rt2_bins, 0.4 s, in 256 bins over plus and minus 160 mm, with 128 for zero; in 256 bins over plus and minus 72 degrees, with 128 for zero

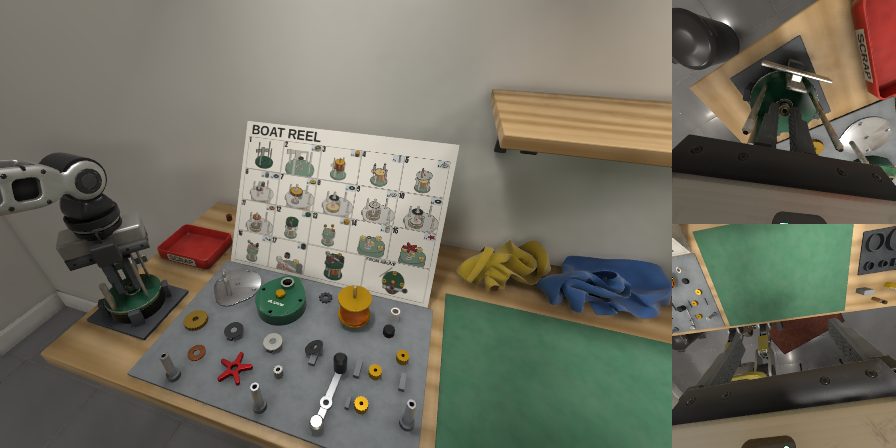R 370 -330 362, 0 0 -100, 0 -100 0, 110. L 442 470 59, 0 0 -100, 69 -73 0, 15. Base. Head 13 36. Camera 125 20 481, 79 18 -58, 23 -97 0

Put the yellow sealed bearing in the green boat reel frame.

0 128 128 128 128 128 128 0 127 127 123 128 128 128 255 128 128 128 128 128
